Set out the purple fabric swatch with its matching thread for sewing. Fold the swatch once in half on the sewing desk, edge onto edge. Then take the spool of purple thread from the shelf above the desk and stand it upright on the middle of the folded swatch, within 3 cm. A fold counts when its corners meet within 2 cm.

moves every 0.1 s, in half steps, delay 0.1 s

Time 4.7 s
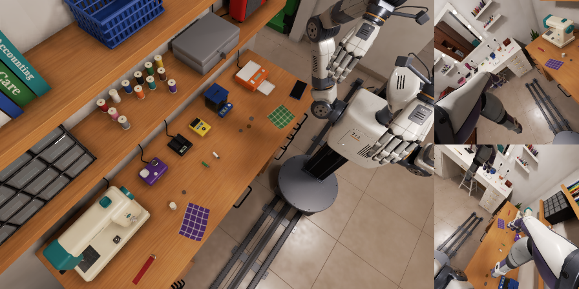C564 R603651392500600500439500420096t515488623i521606624m504606625r487607622l472604602e603668459 L614652329500600500561500580096t515512623i521394624m504394625r487393622l472396602e689659336

hold
B501500498
B504500494
B508500489
B512500482
B517500476
B521500470
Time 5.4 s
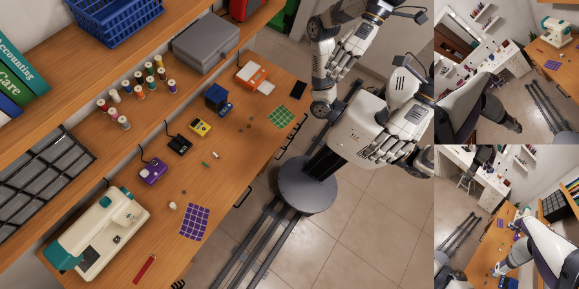C564 R601651392500600500436500423096t515488623i521606624m504606625r487607622l472604602e604668459 L609652329500600500564500577096t515512623i521394624m504394625r487393622l472396602e683659332

B526500464
B530501459
B535503454
B539505449
B543506445
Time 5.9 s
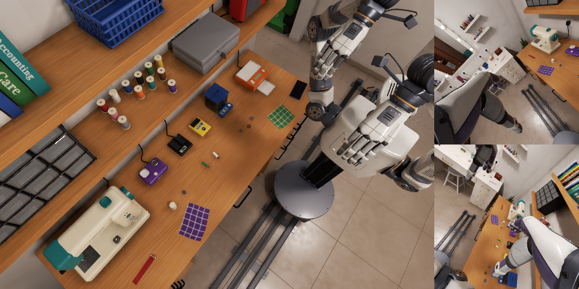C564 R593651392500600500427500432096t515488623i521606624m504606625r487607622l472604602e604668458 L593652328500600500573500568096t515512623i521394624m504394625r487393622l472396602e668659322

B548509440
B552512436
B556515433
B559520429
B561524426
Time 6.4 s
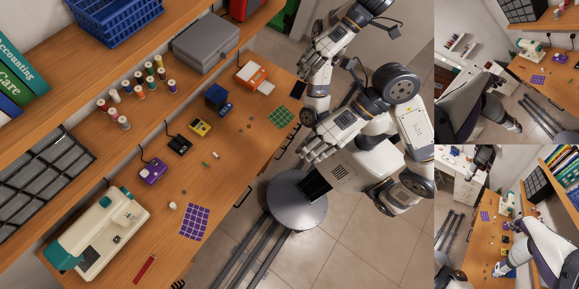C564 R579651388500600500412500452096t515488623i521606624m504606625r487607622l472604602e606668447 L563652326500600500588500548096t515512623i521394624m504394625r487393622l472396602e631659299

B563528424
B564533421
B564538420
B562542420
B560546420
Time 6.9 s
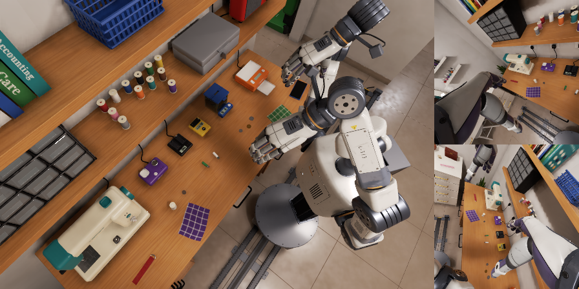C564 R567651379500600500403500476096t515488623i521606624m504606625r487607622l472604602e609668431 L536652323500600500597500524096t515512623i521394624m504394625r487393622l472396602e599659281

B558549419
B555553418
B550556420
B546557421
B542557422
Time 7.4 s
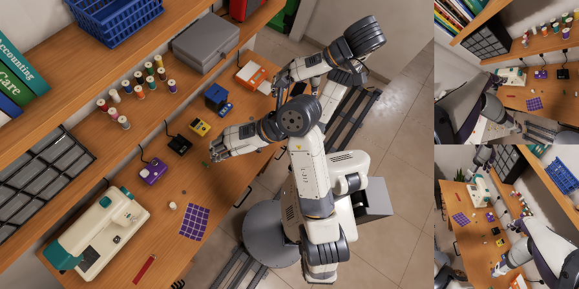C564 R558651364500600500400500505096t515488623i521606624m504606625r487607622l472604602e614668402 L512652320500600500600500495096t515512623i521394624m504394625r487393622l472396602e561659261

B536557424
B530556427
B526554431
B522551434
B517547439
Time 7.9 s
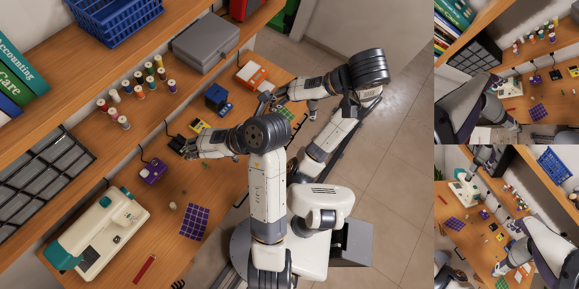C564 R555651346500600500406500534096t515488623i521606624m504606625r487607622l472604602e619668362 L498652317500600500594500466096t515512623i521394624m504394625r487393622l472396602e524659246

B513544442
B510540447
B508536451
B506532456
B503527462
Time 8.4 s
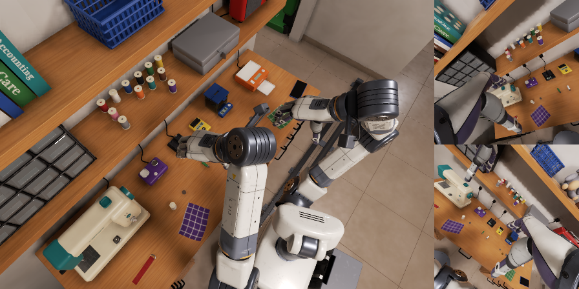C564 R556651333500600500414500551096t515488623i521606624m504606625r487607622l472604602e622668341 L494652316500600500586500449096t515512623i521394624m504394625r487393622l472396602e510659241

B502523467
B502519473
B501515478
B500510484
B500506490
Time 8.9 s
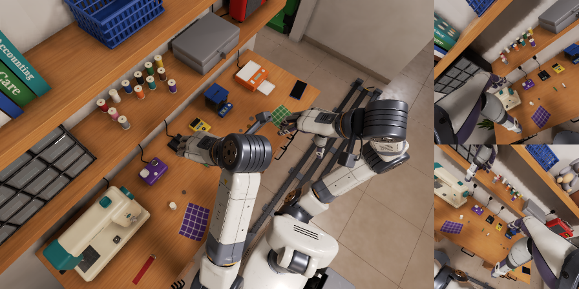C564 R557651325500600500421500561096t515488623i521606624m504606625r487607622l472604602e624668325 L494652315500600500579500439096t515512623i521394624m504394625r487393622l472396602e501659239

hold
hold
hold
hold
hold
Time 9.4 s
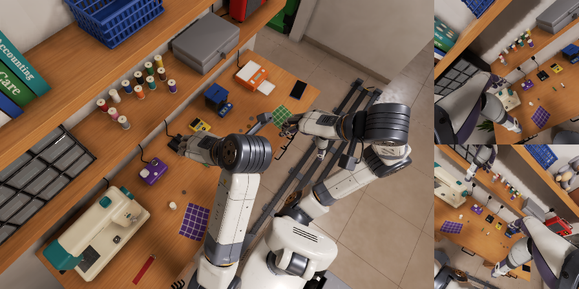C564 R558651324500600500422500562096t515488623i521606624m504606625r487607622l472604602e625668323 L495652315500600500578500438096t515512623i521394624m504394625r487393622l472396602e500659239

hold
R500496500 L500496500
R500488500e500486500 L500486500e500486500
R500474500e502472501 L502474501e498472499
R500460500e502460501 L500460500e498458499
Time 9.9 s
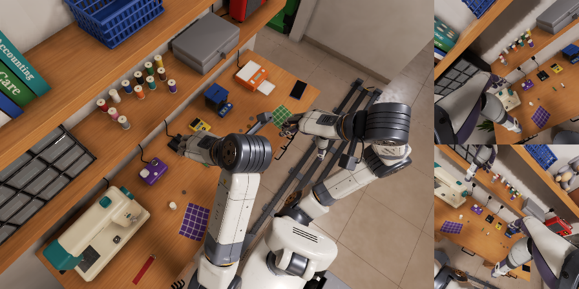C564 R558650324500600500422500562096t515488623i521606624m504606625r487607622l472604602e625668322 L495651315500600500578500438096t515512623i521394624m504394625r487393622l472396602e500658239

R501450498e497452497 L500450500e505456507
R500444500e493448496 L500444500e509458511
R500448500e494452498 L500448500e505456507
R499454502e498454499 L500454500e502454501
R500458500e503458500 L500458500e498456499
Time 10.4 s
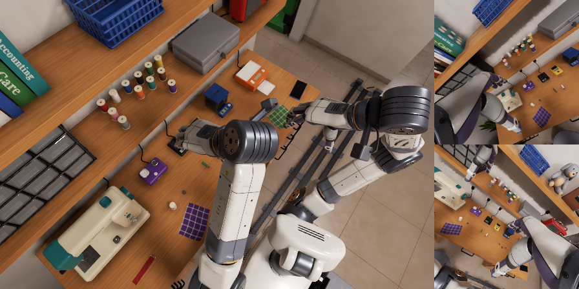C564 R558638324500600500422500562096t515488623i521606624m504606625r487607622l472604602e624656322 L495639315500600500578500438096t515512623i521394624m504394625r487393622l472396602e501647241

R500456500e500456500 L500456500e500456500
R501454498e500456500 L500456500e500456500
R500456500e500456500 L500458500e500456500
R500458500e502458501 L500458500e498456499
R500458500e502458501 L500456500e500456500
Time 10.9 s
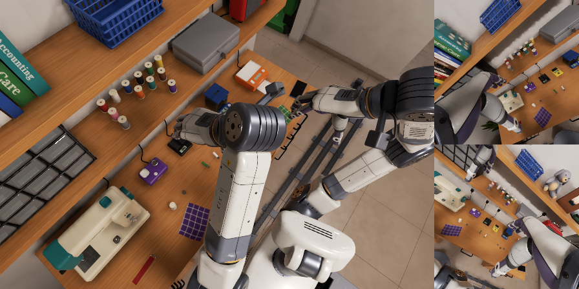C564 R558627324500600500422500562096t515488623i521606624m504606625r487607622l472604602e624645322 L495628315500600500578500438096t515512623i521394624m504394625r487393622l472396602e501636241

R500456500e500456500 L500456500e502456501
R500456500e500456500 L500456500e500456500
R500460500e502458501 L500458500e497454497
R500466500e509462505 L500466500e491452489
R502478501e509472505 L500478500e489464488
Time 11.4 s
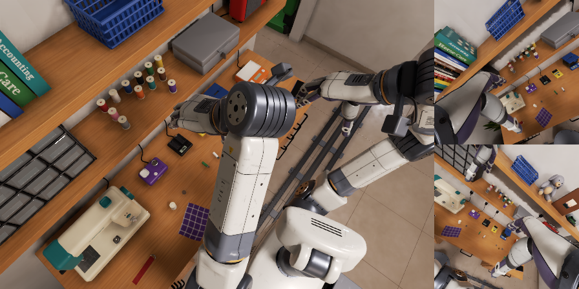C564 R558615324500600500422500562096t515488623i521606624m504606625r487607622l472604602e624632322 L495616315500600500578500438096t515512623i521394624m504394625r487393622l472396602e501623240

hold
hold
hold
hold
hold
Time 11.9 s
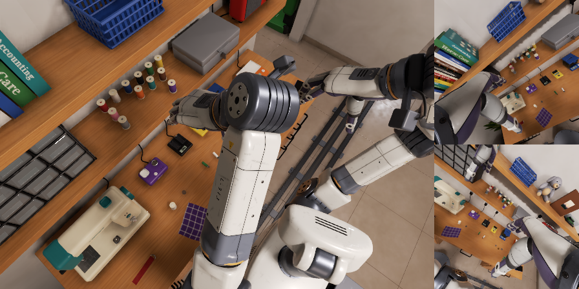C564 R558613324500600500422500562096t515488623i521606624m504606625r487607622l472604602e625630323 L495614315500600500578500438096t515512623i521394624m504394625r487393622l472396602e500621239

L500500500
Lm500503500
Li498500500m500520498r500513502l500503502
Li496500500m500547483r501546492l502524507
Li495500500m502555459r502560468l506556494
Lm503537455r502547450l507560465
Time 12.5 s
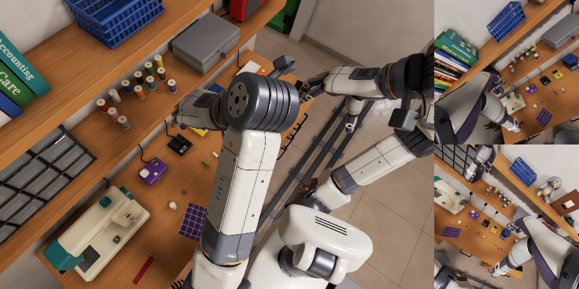C564 R558613324500600500422500562096t515488623i521606624m504606625r487607622l472604602e625630323 L495614315500600500578500438084t515512623i518395624m504432615r488428619l473413609e500621239

Li498500500m502514469r502519457l504536454
Lr501504477l501507468
Ll500499487
Lm500500499l501499496
Rm500497500 Lr500500498
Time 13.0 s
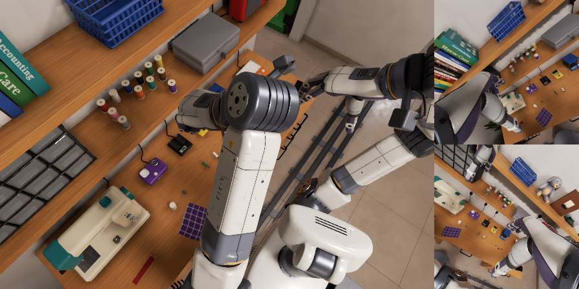C564 R558613324500600500422500562096t515488623i521606624m504606625r487607622l472604602e625630323 L495614315500600500578500438072t515512623i515395624m506457575r490460567l478461562e500621239

Ri498500500m500480498r500487501l500497502 Ll500500498
Ri496500500m501453483r500460494l502476507
Ri495500500m502445459r502440468l506444494 Ll500500499
Rm502463455r503451451l507440465
Ri498500500m501486469r503478455l504464454
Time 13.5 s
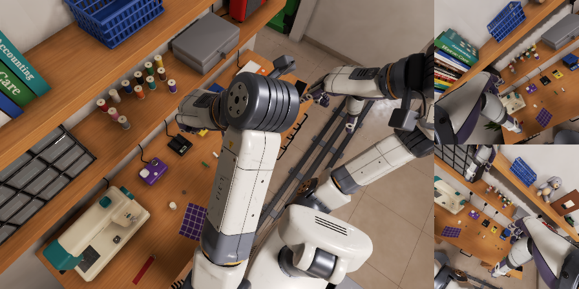C564 R558613324500600500422500562074t515488623i517605624m505550595r488551602l476559604e625630323 L495614315500600500578500438072t515512623i515394624m506457575r490460566l479461560e500621239

Rl501493468
Rl500501487
Rt500502501i500498501m500500499r500500497l501501495 Lt500498501i500502501
R498530511499500502500t500512501i500489501 L493526496501500498500t500488502i500511502
R493570529497500503500i500488501 L482560490503500497500t500488501i500512501e428500448
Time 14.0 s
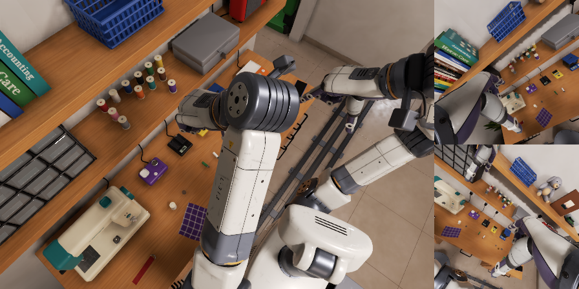C564 R558615325500600500422500562066t515491624i515601625m506543575r490540566l479539560e626631324 L494616315500600500578500438066t515509624i515399625m506457575r490460566l479461560e498620237

R490600542496500502500t500513501i500487500 L472584486503500497500t500488501i500510500
R489610546495500503500i500488500 L471592488505500497500i500506499
R489612549t500506499i500487500 L471596488505500497500i500509499
R492610546496500505500t500509499i500487500 L473594485504500495500t500497498i500511500e435516446
R493610544496500505500t500510500i500488500 L475594483504500495500t500493499i500511500e440522456
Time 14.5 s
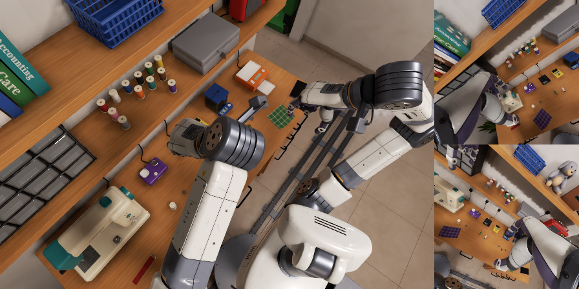C564 R555639335498600497422500562041t515506625i515581625m506543575r490540566l479539560e635644336 L488636312502600504578500438046t515497625i515415625m506457575r490460566l479461560e481622225

R493610544496500505500t500510500i500495500 L475592483504500495500t500491500i500512500e430532468
R492612546497500503500t500510500i500495500 L472594486t500489500i500507500
R489610546496500502500t500509500 L469594489503500497500t500490500i500506500
R489610546495500503500t500503499i500493499m500500499l500500499 L469596487504500495500t500491500
R492610546496500505500t501518496i502478494m500500497r500500498l500500498 L472594484505500497500t500497499i500507499m500500499
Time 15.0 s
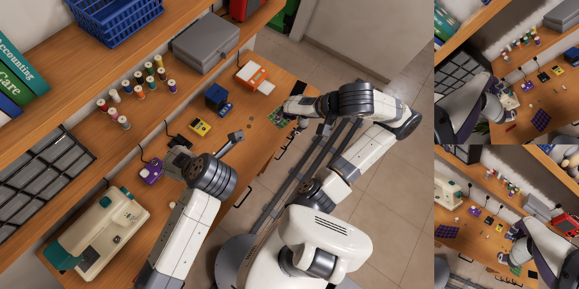C564 R553667346495600493422500562021t515521625i516571625m506543575r490540566l479539560e640665352 L481660308505600507579500438025t515482625i515428626m506457575r490460566l479461560e465630216

R492610546497500503500t500507499i500494499m500500499r499500500l500500499 L473594485505500497500t501483496i502521494m500500497r500499498l500499498e460532470
R492612546497500503500t501518496i501487496m500500498r500501498l500501498 L473594485504500495500t500495499i500506499m500500499r500499500l501500500e464532471
R491612547496500502500t499493502i498513503m500500502r500500501l500500501 L472594486504500495500t501484496i502511496m500500498r500499498l500500498e464534474
R489612546496500502500e431676546 L469596487503500497500t499506502i498487503m500500502r500500501l500500501e463536478
R488610545496500502500e452658509 L469594487503500497500l500500501e463536481
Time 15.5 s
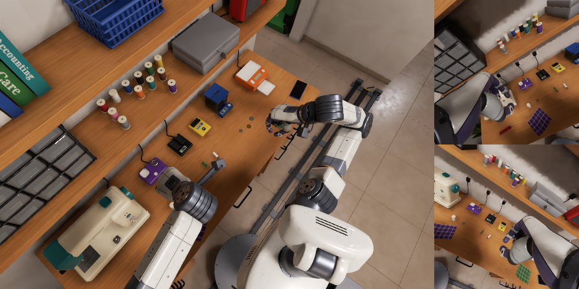C564 R550698359490599488421500562011t515528624i515566625m506543574r490540565l479539559e627710373 L474687304509599511578500438003t516467622i517442623m506457572r490459564l479461558e453640207

R490610542497502503500e485638474 L472592484504500495500i498488503e465538483
R493608536497502503500e512614452 L476594482505500497500t500503501r500500501e466542484
R489606531499500502500e534584440 L476594482504500498500e468542485
R485606527499500502500e534570437 L473596485504500498500e468544488
R480602520497500503500e520568440 L471592488504500495500e468546488
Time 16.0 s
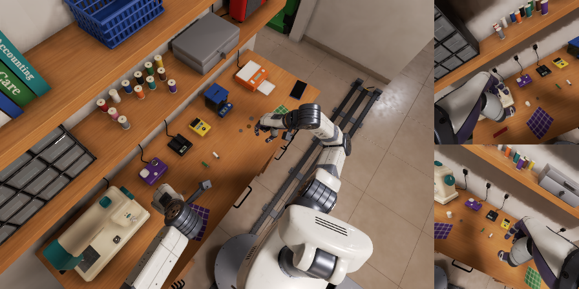C564 R547723366488598485421500562017t515524624i515570625m506543574r490540566l479539560e627734365 L468708301511598514578500438018t515476625i515430626m506457574r490460566l479461560e446648204

R475598510497500503500e509566444 L472594486504500495500e467550490
R470596503497500503500 L472596484505500497500e469552489
R468592494497500503500 L475594483
R465592485496500505500 L478596483504500498500
R460590479 L483594483504500495500
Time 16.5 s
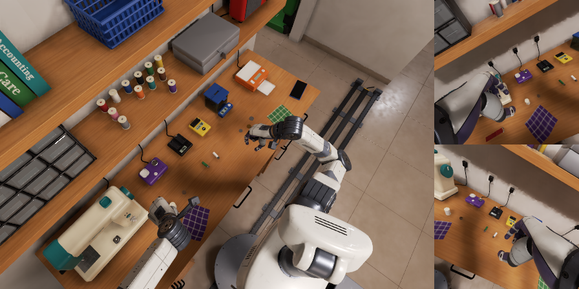C564 R540747367486597481421500562017t515524624i515570625m506543574r490540566l479539560e631750351 L461732297514597518578500437018t515476625i515430626m506457574r490460566l479461560e438661201

R457588473497502503500 L485596481504500495500
R454582465495502503500 L489596482505500497500e478562494
R452580455495500503500 L492596482
R447580448496500505500 L496596480505500497500
R445576441496500505500 L500594479e482592479
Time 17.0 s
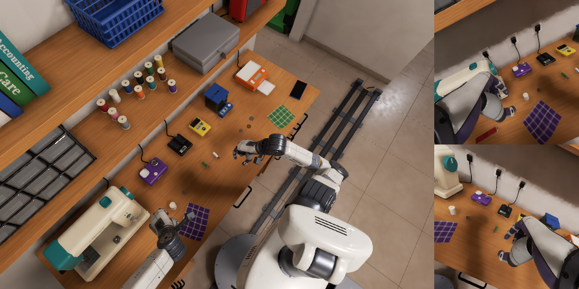C564 R527771357483596477422500562017t515524624i515570625m506543574r490540566l479539560e628761339 L459758293518596522578500437018t515476625i515430626m506457574r490460566l479461560e430681199

R440574435e461554453 L501596477505498497500
R437570429497500503500 L504594477505498497500
R437568426496500505500e472534468 L510594477505500497500e499586480
R438570428496500505500e458546439 L513596476504500495500e504590477
R440572429496500505500 L514596478504500495500e507580480
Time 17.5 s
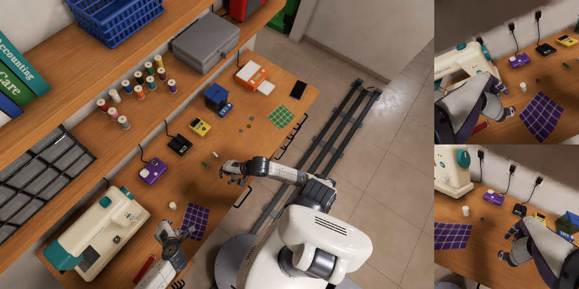C564 R513787341480595475421500562017t515524624i515570625m506543574r490540566l479539560e620771331 L460780287520595525578500438018t515476625i515430626m506457574r490460566l479461560e429699196

R437572426495500503500 L513596476505500497500e510572485
R437570426497500503500 L511594475e511564491
R437570426496502505500 L514596475504500498500e514564493
R454554444 L510574482504500498500e511548494
R478526470 L506536490
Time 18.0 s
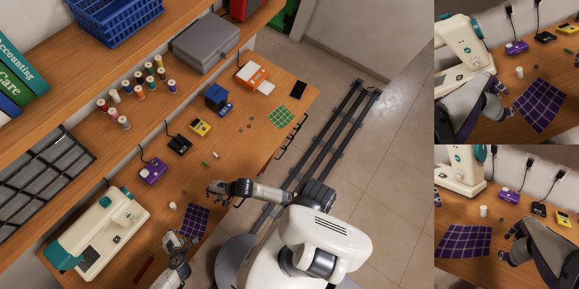C564 R497805323477593471422500562017t515524624i515570625m506543574r490540566l479539560e608781313 L463804282523593528578500437018t515476625i515430626m506457574r490460566l479461560e431718192

R497506495 L501506498
hold
hold
hold
R498502499498498499500 L503502500498498499500
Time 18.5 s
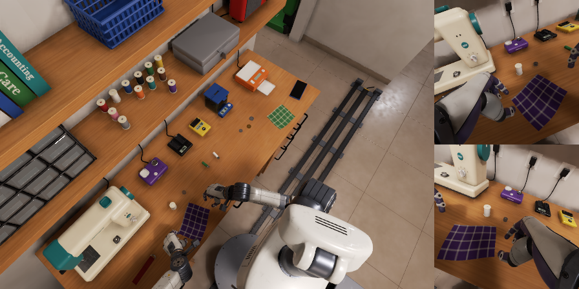C564 R496807321477593471422500563017t515524624i515570625m506543574r490540566l479539560e606782310 L464807281523593529578500438018t515476625i515430626m506457574r490460566l479461560e432721192

R495514493497488497500 L518514500498488496500
R491528489495478493500 L536528502497478492500
R489536488495472490500 L548536502495472490500
R488536487495470490500 L548538502495472490500
R489536485495470490500 L548538500495472490500e517558544
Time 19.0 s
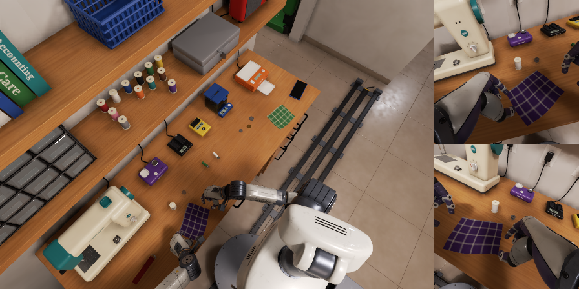C564 R494812318486593465413506550017t515524624i515570625m506543574r490540566l479539560e604782316 L471812282524592530586494450018t515476625i515430626m506457574r490460566l479461560e433728197

R490534484494472492500 L548536500495472490500e519556543
R491534486495474493500 L545534500497472492500e521554540
R491532489495476493500 L537534500495476493500
R495526493497486495500 L523528501497486495500
R497522495 L511522502
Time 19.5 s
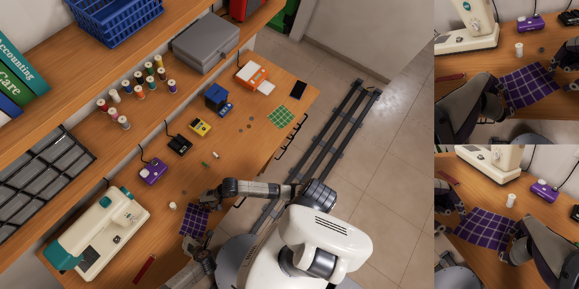C564 R492821315501592460405514528017t515524624i515570625m506543574r490540566l479539560e598781325 L482821282523592532595486471018t515476625i515430626m506457574r490460566l479461560e438742206

R500518497 L503518500
R500516497 L501516498
R500516500 L501516498
R500516500 L500516500
R500510500 L500510500
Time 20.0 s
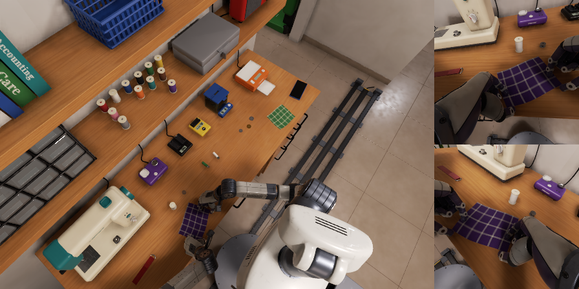C564 R492825314502592460405514528017t515524624i515569625m506543574r490540566l479539560e597781325 L483825282523592532595486472018t515476625i515431625m506457574r490460566l479461560e440745207

hold
hold
R516508488500512500500 L502508494500512500500e499498486
R532508475502524501500i500502501 L502508489500526503500e501494469
R544506464502532501500 L503506484500534503500i500497501
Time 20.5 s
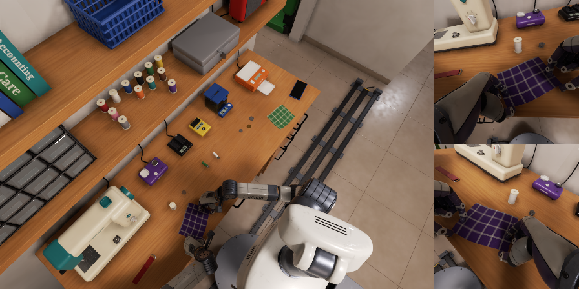C564 R493825313498592460406512533017t515524624i515570625m506543574r490540566l479539560e598781323 L482825281524592532594487467017t515476625i515432625m506457574r490460566l479461560e440745206

R546508463502534501500 L504506483500534503500
R543508463502534501500 L502506483502534501500i499498500
R540508466503532503500 L502508483502532504500
R535510472508526507500i499498500 L504508483505524510500i498501500
R527510478514516515500 L509510484511516518500i498502500
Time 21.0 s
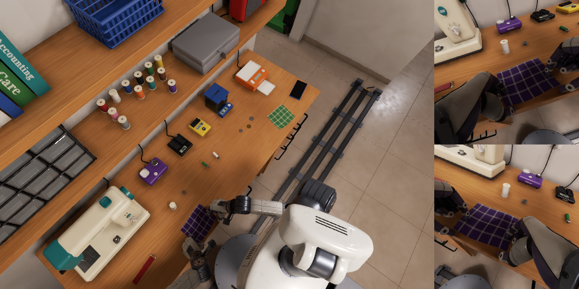C564 R502825305483592465418507557018t515524624i515572626m506543574r490540566l479539560e612780303 L483825278528592527581493442019t515476625i516427626m506457574r490460566l479461560e438741199

R523512483518508521500i499497499 L510512485517508523500i498503500e517528486
R519514487522504527500 L512514486522502527500i499504499
R515514489523502531500i499497499 L513514488522500530500e537550482
R514514491525500529500 L515514489523500531500i500505499e544552474
R515514489525500529500i500497500 L515514489523500531500e543550481
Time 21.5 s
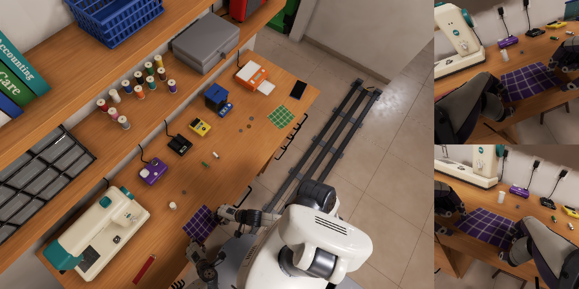C564 R506827303459590484424476560018t515524624i514570625m506543574r490540566l479539560e624772283 L485827276506590543576524440019t515476625i514429625m506457574r490460566l479461560e446750194

R513514488525500529500 L513514488525500529500e539544492
R513514488526500531500 L512514489525500529500i501504499e537542500
R512514489526500531500 L512514492525500529500e537540506
R512514489523500531500e468484433 L512514492523500531500e538542512
R512514489523500531500e472494459 L514514491525500532500i500503500e539540513
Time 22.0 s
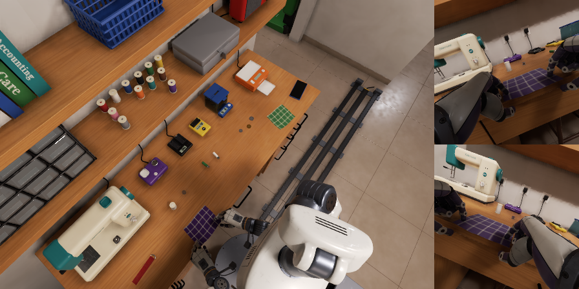C564 R508829301438579501433447552017t515524624i515570626m506543574r490540566l479539560e623767266 L487830274486579560567552447018t515476625i515430625m506457574r490460566l479461560e453759193

R514514491523500531500e476504482 L514514491525500532500
R514514491526500531500e477512499 L512514492525500529500e547540504
R512514492526500531500e477520514 L511514491525500529500e552538498
R511514494523502528500i501497499e479524524 L511514491522500530500
R508510497515502519500 L508510494514500520500
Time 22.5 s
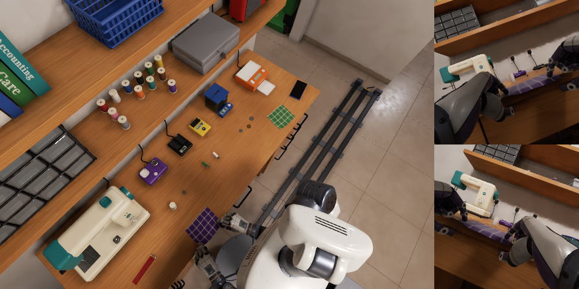C564 R510831299420557515451421538018t515524624i515571626m506543574r490540566l479539560e616768262 L489832273467557575549578462019t515476625i515429626m506457574r490460566l479461560e464768195

Li501506499
Ri500496499
L498502499500500500500
Li501507499
R499500502t501505500i500495500 L500500500t500494500i500502500
R497498503i500496500e506502508 L499498502i500501500e504500490
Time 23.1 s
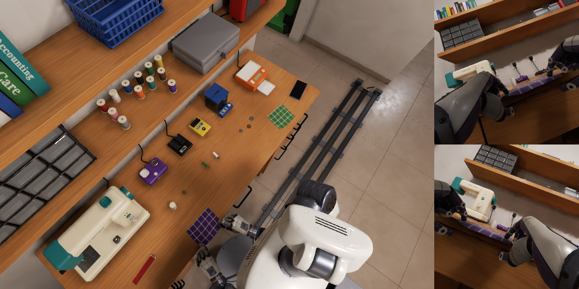C564 R511832299416552519456417535016t515525624i515570625m506543574r490540566l479539560e614770264 L490832272463552577544583466017t515475625i515429626m506457574r490460566l479461560e468771196

Rt500505500i500496500e509502514 L497498500t500494500e506498484
R499498502t500504500i500495500 L497498500t500495500e506500484
R499498502t500504500i500495500e508502512 Lt500495500e505500488
Rt500504500i500494500e508502512 L500498500t500495500
R499500502t500504500i500493500 L500496500t500495500
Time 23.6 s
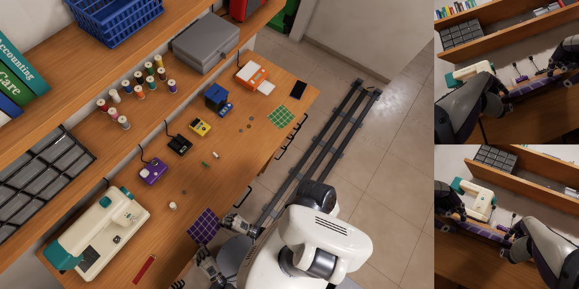C564 R510831299417552519456417535007t515532624i515567626m506543574r490540566l479539560e617771267 L489831272463552577544583465008t515466625i515429626m506457574r490460566l479461560e469771193

R497500503t500504500i501493500e505502512 L499496502t500495500
R497500503t500504500i500497499e505504512 Lt500495500
R497500503t500504500 L496498502t500495500
R497498500t500504500 Lt500498499i500503499
Rt500504500 L499496502t500494498i500508499m500500498r500500499l500500499
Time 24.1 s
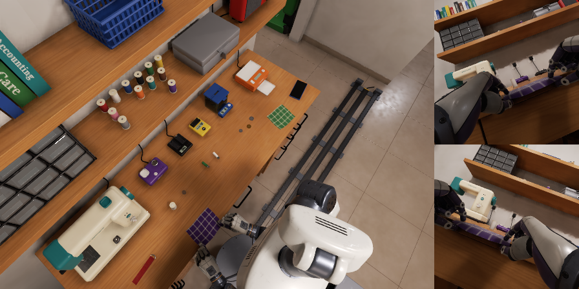C564 R510830300417552519456417535001t515538625i515564626m506543574r490540566l479539560e618771269 L489831272463552577544583465001t515459625i515430625m506457574r490460566l479461560e468771192

R500498500t500505500 L500496500t500494497i500509498m500500497r500500497l501500497
R500496500t500504499i501495499m500500499 L500496500i501506499m500500497
R499494502t500505498i501493499m500500497r500501498l500501498 L499496502t500496498i501503499m500500497r500500497l501500497
R499494502r500500497l501500497 L499494502t500498500i500501500m500500497r500500497
R499494502m500500497r500500497l501500497 L499494502t500500501i500498501m500500497r500500497l500500498
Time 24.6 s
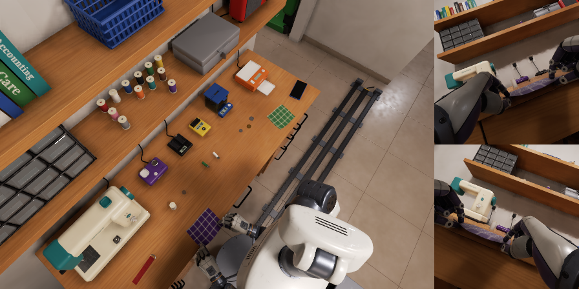C564 R510829299417552518456417535000t516541624i516559625m506543572r490541564l479540558e618771268 L489829272464552577544583465000t516455623i516439624m507457570r490460562l479461556e468770192

R499494502m500500497r500500497l500500498 L499494502r500499498l500499499
Ri500498499 L499494502t500499500i500499501m500499499l500499499
R499496502t500504499i500498499m500500498r500501498l500501499 Lt500497499i500502500
R499496502t500505498i500498499m500500498l500501498 L500496500t500496498i500503499m500500499
R499496502t500506498i501498499m500500498r500501498 Lt500494498i500504499m500500499r499499499l500500499
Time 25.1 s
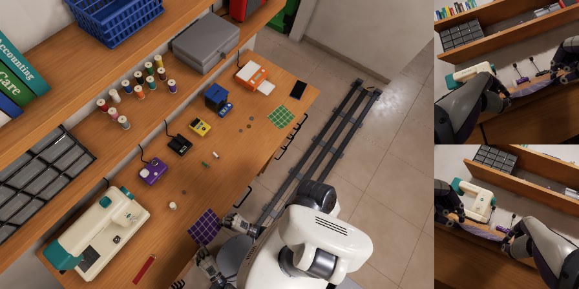C564 R510828299417552518456417535000t516541624i516556624m506544569r490541561l479540555e619770268 L489828272463552577544583465000t516456624i516438625m507456567r491459560l479460554e467770191

Ri501497499m500500497l500501498 Lm500500498r499499498l500499499
R499498502t500506498i500497499r499501498 L499500502l500499498
Rm500501498
Rr500501498l500500499 Lm500499499
R500500500 L500500500r500499499
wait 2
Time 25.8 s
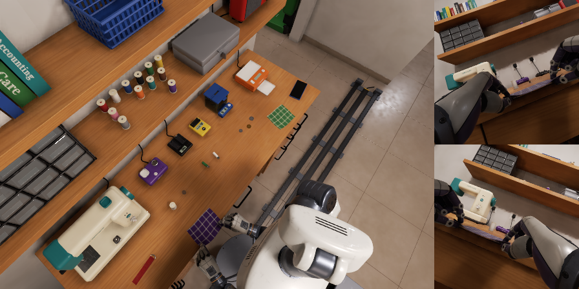C564 R510828299417552518456417535000t516543624i516556624m506545565r490543557l478541552e619770268 L489828272463552577544583465000t516454623i516439624m507455565r490457558l478459552e467770191

Lt500496499
hold
Rm500500499
Li500503499
hold
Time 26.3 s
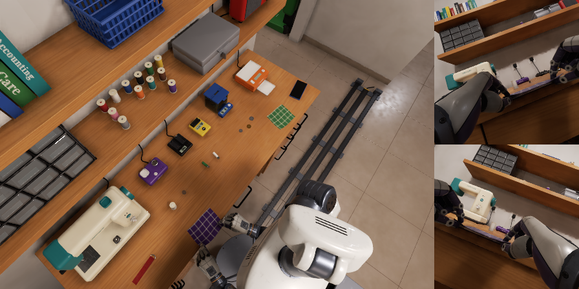C564 R510828299417552518456417535000t516543623i516556624m506545564r490543557l478541552e619770268 L489828272463552577544583465000t516454623i516439625m507455565r490457557l478459552e467770191

hold
hold
hold
R495490506489500488500 L492490506489500488500
R491480511480500474500 L488480511481500476500
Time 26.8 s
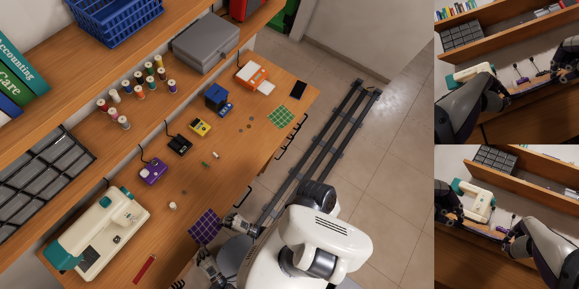C564 R510828299417553518456418535000t516543623i516556624m506545564r490543557l478541552e619770268 L489828272464553577544582465000t516453623i516439625m507455565r490457557l478459552e467770191

R488472514475500468500 L483472514475500471500t500495498
R487472515475500468500 L480472517474500469500
R484474515474500469500 L480476517474500469500
R487478515474500469500t499503499i500500501m500500501r500500501l501500500 L483476517475500468500t500496499i500502500e461460490
R487478515477500469500t499502500m500499502r500499502l501500501 L483478517475500468500t500497499i500501500e460460497
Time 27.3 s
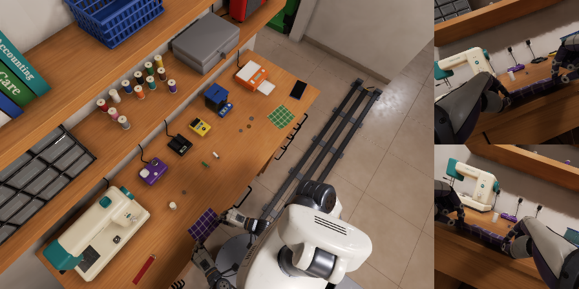C564 R508823302434575504436442550000t516543623i516556624m506545564r490543557l478541552e625766267 L486823275480575563563559450000t516454623i516439624m507455565r490457557l478459552e458761186

R484480518477500469500m500499503l501499502 L481480518475500468500t500499500i500501500m500501501r500501501l500500501e462458498
R481482518475502468500i500498499r500499502 L477484520475500468500m500501502r500501502l500501502e465460501
R480486520475500468500t500503499i500497499 L476486522474500469500i500501500e465460507
R481488518475500468500m500500501e466538545 L476488522474500469500m500500502r500500502e464462514
R480492520475500468500e464544572 L477492523475500468500t500498499l501500501e464462519
